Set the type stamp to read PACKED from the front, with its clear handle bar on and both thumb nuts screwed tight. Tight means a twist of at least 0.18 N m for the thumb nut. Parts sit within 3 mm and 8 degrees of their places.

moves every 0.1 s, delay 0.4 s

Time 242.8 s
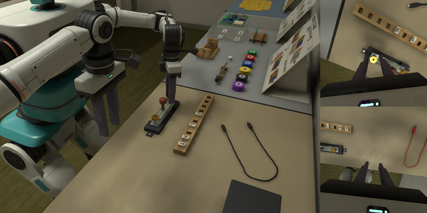C535 R469609379501600500458501409039e422560323 L512642466500600499523500403042e504588540

L500500499500469500500
L500500500500469500500
L500500500500470500500
L500500500500470500500
L500500500500470500500
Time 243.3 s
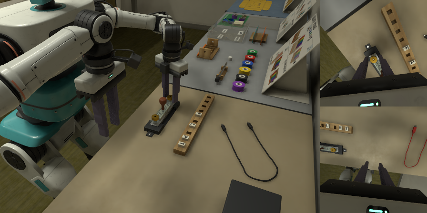C535 R469609379501600500458501409039e422560323 L512642467500600500573500431042e504589539

L500500500500470500500
L500500500500470500500
L500500500500470500500
L500500500500470500500
L500500500500470500500
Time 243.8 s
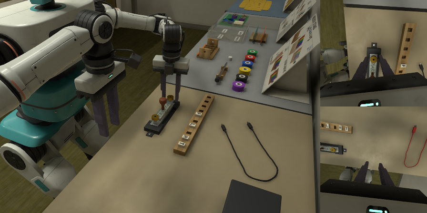C535 R469609379501600500458501409039e422560323 L512642467500600500599500483042e503591539

L500500500500475500500
hold
L500500500500497500500
hold
hold
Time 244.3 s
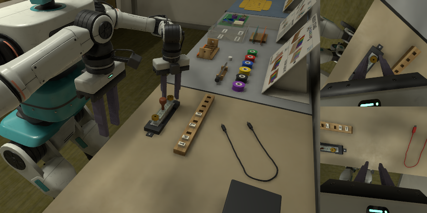C535 R469609379501600500458501409039e422560323 L512642466500600500592500540042e503593539

hold
hold
hold
L500500500500500500497
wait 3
L500500500500500500497
L500500500500500500497
L500500500500500500497
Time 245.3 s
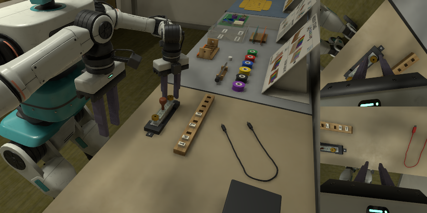C535 R469609379501600500458501409039e422560323 L512642466500600500587500550042e503593539

L500500500500500500497
L500500500500500500497
L500500500500500500497
L500500500500500500497
L500500500500500500497
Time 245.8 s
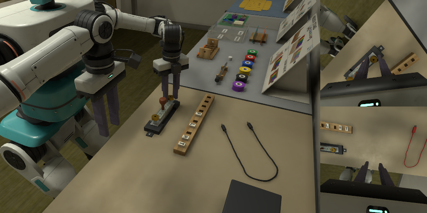C535 R469609379501600500458501409039e422560323 L512642466500600500587500550034e503593539

L500500500500500500497
L500500500500500500497
hold
L500500500500500500497
hold
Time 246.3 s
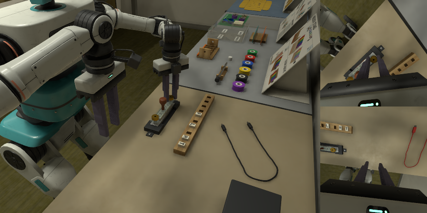C535 R469609379501600500458501409039e422560323 L512642466500600500587500550027e503593539

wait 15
L500500500500508500500
L500500500500523500500
L500500500500535500500
L500500500500539500500
L500500500500539500500
L500500500500539500500
L500500500500539500500
L500500500500539500500
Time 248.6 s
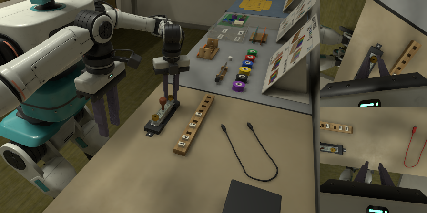C535 R469609379501600500458501409039e422560323 L512642467500600500599500514027e503592539

L500500500500539500500
L500500500500539500500
L500500500500539500500
L500500500500539500500
L500500500500539500500
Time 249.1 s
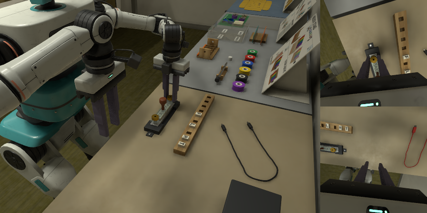C535 R469609379501600500458501409039e422560323 L512642467500600500586500449027e503591539

L500500500500540500500
L500500500500540500500
L500500500500539500500
L500500500500539500500
L500500500500539500500
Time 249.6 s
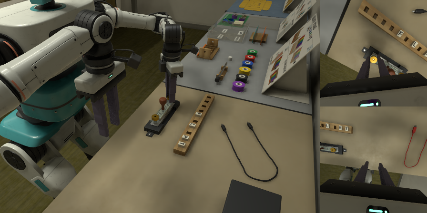C535 R469609379501600500458501409039e422560323 L512642466500600500521500402027e504589539

L500500500500539500500
L500500500500539500500
L500500500500539500500
L500500500500532500500
L500500500500516500500
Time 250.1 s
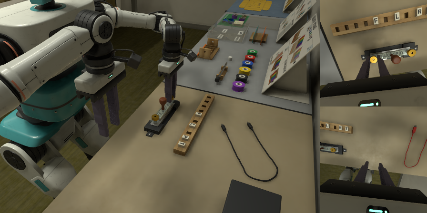C535 R469609379501600500458501409039e422560323 L512642466500600500449500414027e504588540

hold
hold
L500500500500500500515
hold
hold
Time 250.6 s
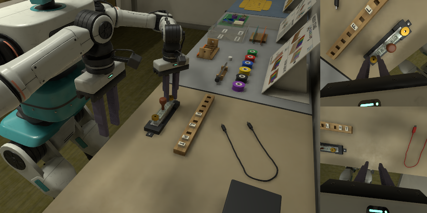C535 R469609379501600500458501409039e422560323 L512642466500600500413500451027e504587540

hold
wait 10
L500500500500494500500
L500500500500482500500
L500500500500473500500
L500500500500470500500
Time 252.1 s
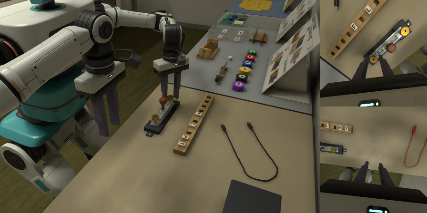C535 R469609379501600500458501409039e422560323 L512642466500600500413500451042e504587540

L500500500500470500500
L500500500500470500500
L500500500500470500500
L500500500500469500500
L500500500500469500500
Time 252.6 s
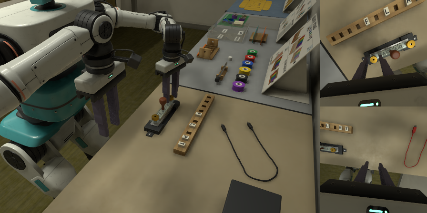C535 R469609379501600500458501409039e422560323 L513642466500600500440500420042e504588540

L499500500500470500500
L499500500500470500500
L500500500500470500500
L500500499500470500500
L500500499500470500500
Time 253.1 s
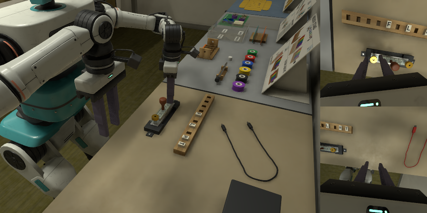C535 R469609379501600500458501409039e422560323 L513642466500600499495499400042e503590539

L500500500501470500500
L500500501501470500500
L501500500500470500500
L500500500500470500500
L500500500500469500500
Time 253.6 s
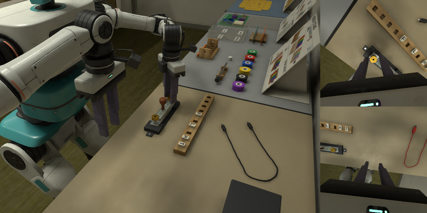C535 R469609379501600500458501409039e422560323 L512642466500600499545499411042e503591539

L500500500500469500500
L500500500500470500500
L500500500500470500500
L500500500500470500500
L500500500500470500500
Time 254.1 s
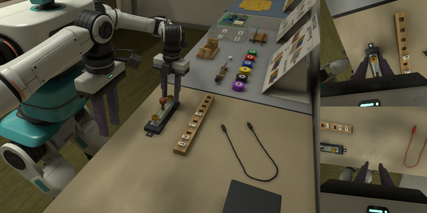C535 R469609379501600500458501409039e422560323 L512642467500600500587500450042e503593539

L500500500500470500500
L500501500500470500500
L500501500500470500500
L500500500500475500500
hold
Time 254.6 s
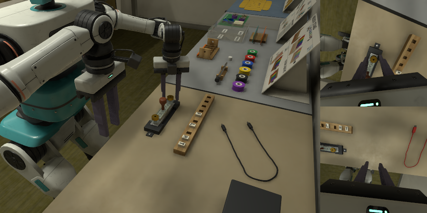C535 R469609379501600500458501409039e422560323 L512642466500600500599500512042e502595538

L500500500500497500500
hold
hold
hold
hold
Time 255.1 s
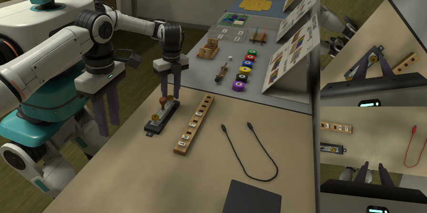C535 R469609379501600500458501409039e422560323 L512642466501600500587500549042e502597537

hold
L500500500500500500497
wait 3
L500500500500500500497
L500500500500500500497
L500500500500500500497
L500500500500500500497
L500500500500500500497
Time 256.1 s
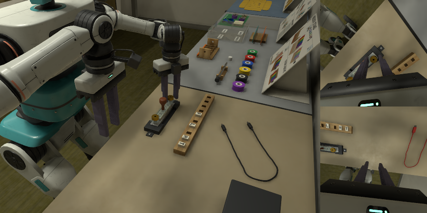C535 R469609379501600500458501409039e422560323 L512642466501600500587500550037e502597537

L500500500500500500497
L500500500500500500497
L500500500500500500497
L500500500500500500497
L500500500500500500497
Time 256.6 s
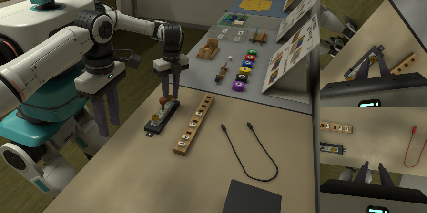C535 R469609379501600500458501409039e422560323 L512642466501600500587500550031e502597537

hold
L500500500500500500497
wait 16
L500500500500508500500
L500500500500524500500
L500500500500535500500
L500500500500538500500
L500500500500539500500
L500500500500539500500
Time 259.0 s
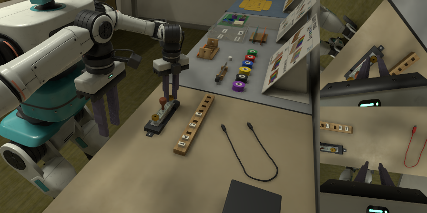C535 R469609379501600500458501409039e422560323 L512642466501600500588500548027e502596538

L500500500500539500500
L500500500500539500500
L500500500500539500500
L500500501500539500500
L500500501500539500500
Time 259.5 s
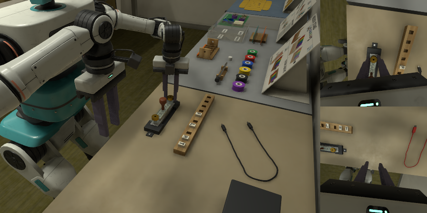C535 R469609379501600500458501409039e422560323 L512642467500600500597500477027e502594538

L500500500500539500500
L500500500500540500500
L500500500500540500500
L500500500500539500500
L500500500500539500500
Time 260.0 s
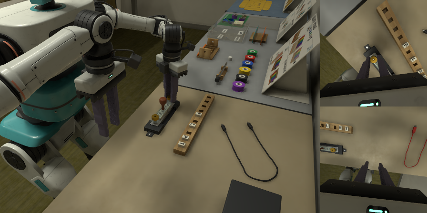C535 R469609379501600500458501409039e422560323 L512642467500600499562500421027e503593539

L500500500500539500500
L500500500500539500500
L500500500500539500500
L500500500500539500500
L500500500500539500500
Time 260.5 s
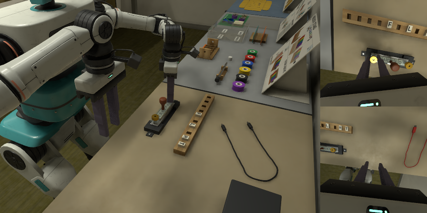C535 R469609379501600500458501409039e422560323 L512642466500600500483500401027e503591539

L500500500500532500500
L500500500500516500500
hold
hold
L500500500500500500515
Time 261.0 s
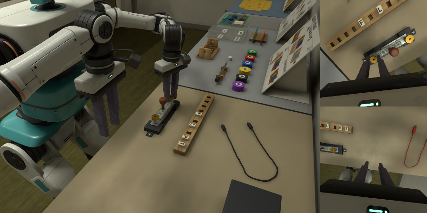C535 R469609379501600500458501409039e422560323 L512642466499600500426500433027e504590539

hold
hold
hold
hold
hold
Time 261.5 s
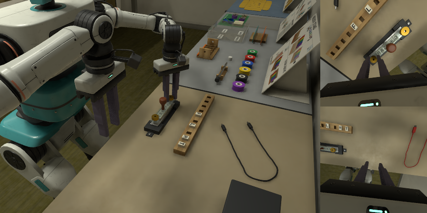C535 R469609379501600500458501409039e422560323 L512642466499600500413500451027e504589539

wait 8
L500500500500494500500
L500500500500482500500
L500500500500473500500
L500500500500470500500
L500500499500470500500
L500500499500470500500
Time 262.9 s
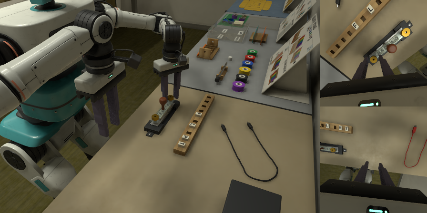C535 R469609379501600500458501409039e422560323 L512642466499600500415500448042e504589539

L500500500500470500500
L500500500500470500500
L500500500500469500500
L500500500500469500500
L500500500500470500500
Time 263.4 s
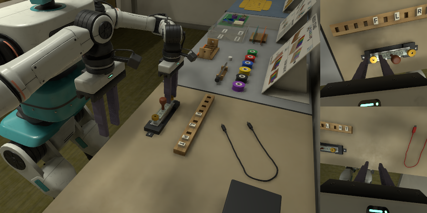C535 R469609379501600500458501409039e422560323 L513642466499600500455500411042e503591539

L500500500500470500500
L500500500500470500500
L500500500500470500500
L500500499501470500500
L500500499501470500500
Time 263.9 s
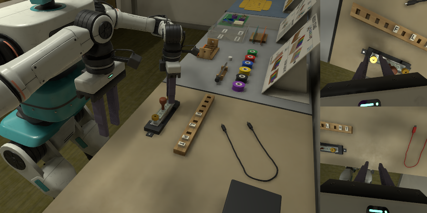C535 R469609379501600500458501409039e422560323 L513642466500600499517499402042e503592539

L500500500500470500500
L500500501500470500500
L500500501500470500500
L500501500500469500500
L500500500500469500500
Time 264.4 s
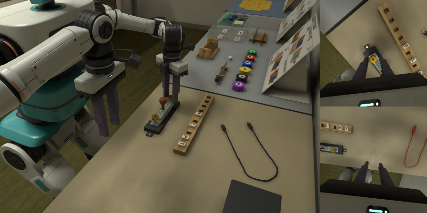C535 R469609379501600500458501409039e422560323 L512642466500600500568500427042e503594538

L500500500500470500500
L499500500500470500500
L499500500500470500500
L500500500500470500500
L501500499500470500500
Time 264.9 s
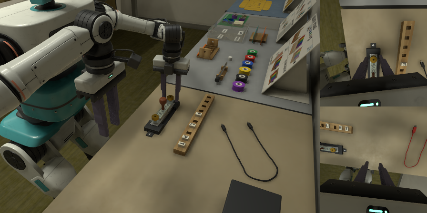C535 R469609379501600500458501409039e422560323 L512642467500600500596500472042e502596538

L501500500500470500500
L500500500500476500500
L499500500500488500500
hold
hold
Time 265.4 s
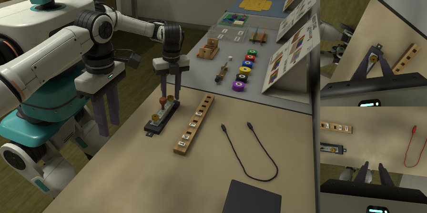C535 R469609379501600500458501409039e422560323 L512642466501600500596499529042e501598537

L501500500
hold
hold
hold
L500500500500500500497
hold
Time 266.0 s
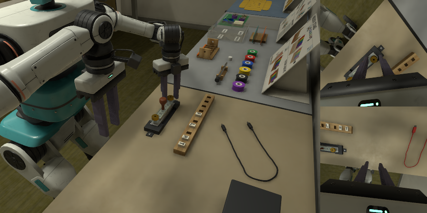C535 R469609379501600500458501409039e422560323 L512642466501600500587499549042e501599537

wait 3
L500500500500500500497
hold
L500500500500500500497
hold
L500500500500500500497
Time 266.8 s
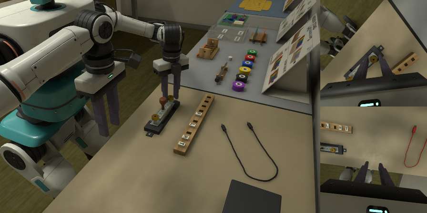C535 R469609379501600500458501409039e422560323 L512642466501600500587499549036e501599537

hold
L500500500500500500497
hold
L500500500500500500497
hold
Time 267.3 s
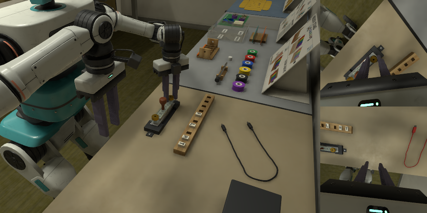C535 R469609379501600500458501409039e422560323 L512642466501600500587499549030e501599537

L500500500500500500497
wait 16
L500500500500507500500
L500500500500523500500
L500500500500535500500
L500500500500539500500
L500500500500539500500
L500500500500539500500
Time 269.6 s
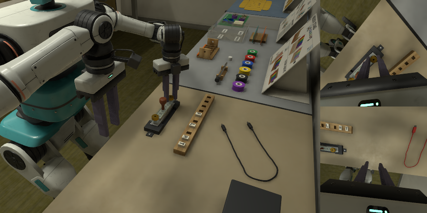C535 R469609379501600500458501409039e422560323 L512642466501600500591499541027e501599537

L500500500500539500500
L500500500500539500500
L500500500500539500500
L500500500500539500500
L500500500500539500500
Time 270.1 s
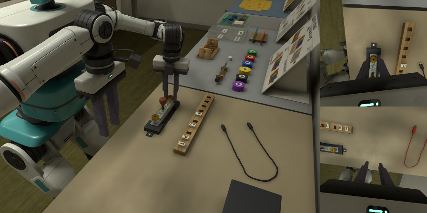C535 R469609379501600500458501409039e422560323 L512642467500600499597500476027e502597538

L500500500500539500500
L500500500500539500500
L500500500500539500500
L500500500500539500500
L500500500500539500500
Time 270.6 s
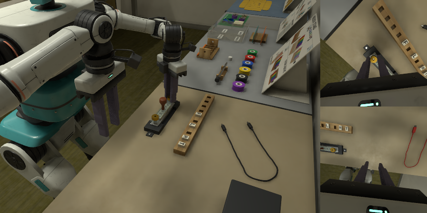C535 R469609379501600500458501409039e422560323 L512643467500600499549500413027e502594538

L500500500500539500500
L500500500500539499500
L501500500500540499500
L501500500500540500500
L501500500500539500500
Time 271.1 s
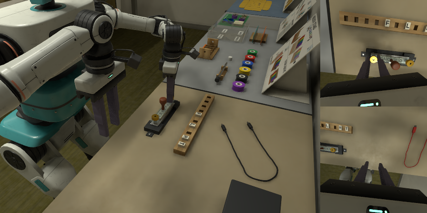C535 R469609379501600500458501409039e422560323 L512643466499600500476500403027e503593539

L500500500500531500500
L500500500500516500500
hold
hold
L500500500500500500515
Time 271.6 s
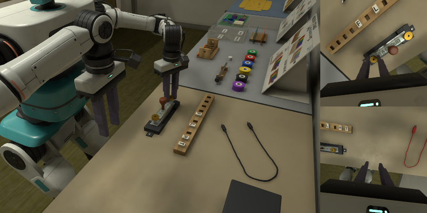C535 R469609379501600500458501409039e422560323 L512643466499600500417500444027e503591539

hold
hold
hold
hold
hold
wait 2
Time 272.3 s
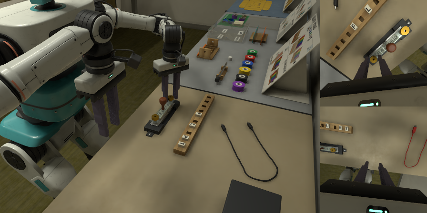C535 R469609379501600500458501409039e422560323 L512643466500600500413500451042e503591539

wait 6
L500500500500494500500
L500500500500482500500
L500500500500473500500
L500500500500470500500
L500500500500470500500
L500500500500470500500
L500500499500470500500
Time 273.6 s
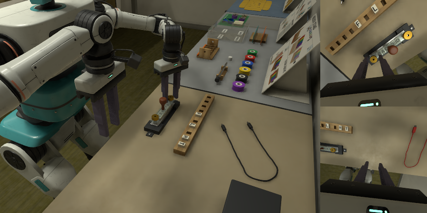C535 R469609379501600500458501409039e422560323 L512643466499600500423500436042e503591539

L500500499500470500500
L500500500500469500500
L500500500500469500500
L500500500500470500500
L500500500500470500500
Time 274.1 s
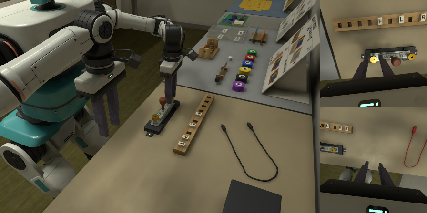C535 R469609379501600500458501409039e422560323 L513642466499600500470499404042e503593539

L500500500500470500500
L500500500501470500500
L500500500501470500500
L500501500500470500500
L500501500500470500500
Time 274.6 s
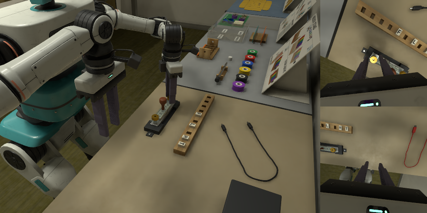C535 R469609379501600500458501409039e422560323 L512642467500600499523499403042e502594539

L500500500500470500500
L500500500500469500500
L500500500500469500500
L500500500500470500500
L500500500500470500500
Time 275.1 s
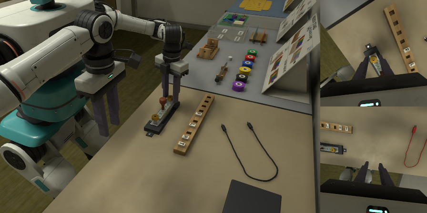C535 R469609380501600500458501409039e422560323 L512643467500600500576500435042e502596538

L500500500500470500500
L500500500500470500500
L500500500500470500500
L500500500500470500500
L500500500500470500500
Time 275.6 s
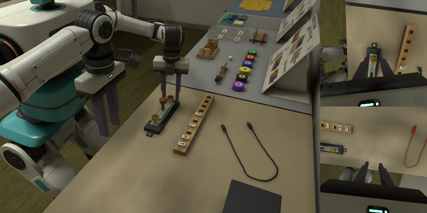C535 R469609379501600500458501409039e422560323 L512643467500600499598500482042e501598537

L500500500500476500500
L500500500500488500500
hold
hold
hold
